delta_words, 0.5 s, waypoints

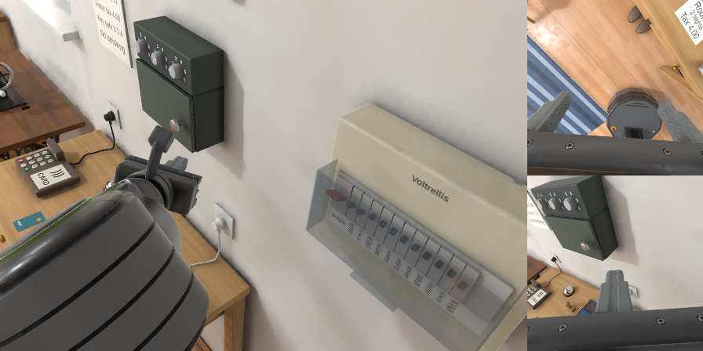R -111 438 543, 15 34 93, 97 14 -21, 0. L -780 707 670, 0 100 0, 100 0 -8, 110. Camera 1801, 4 64 77, 100 -6 0

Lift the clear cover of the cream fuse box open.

R right 88 down 22 near 95 tipaway 14 cw 27 tipright 18 open 1 L near 1
